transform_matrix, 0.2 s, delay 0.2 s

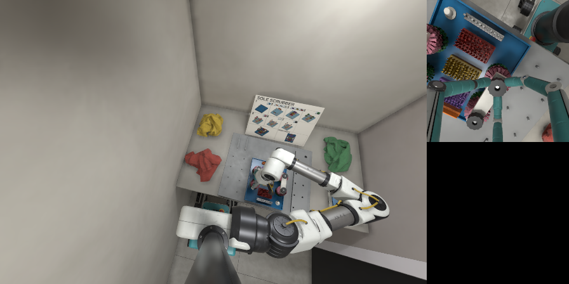R 263 -212 915, 0 0 -100, 10 100 0, 24, tips 0 -19 198, 16 10 198, -16 9 199. Base. Camera 45 1 1908, 40 7 -92, 16 -99 0
matrix: -0.995 0.097 0.004 0.263 0.097 0.995 0.002 -0.212 -0.003 0.002 -1.000 0.915; gripper: 0.024; thumb: 0.000 -0.019 0.198; index: 0.016 0.010 0.198; middle: -0.016 0.009 0.199
base: 0.000 0.000 0.000

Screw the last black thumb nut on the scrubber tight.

matrix: -0.994 0.112 0.003 0.263 0.112 0.994 0.002 -0.212 -0.003 0.002 -1.000 0.915; gripper: 0.029; thumb: 0.000 -0.021 0.198; index: 0.018 0.011 0.198; middle: -0.019 0.010 0.199
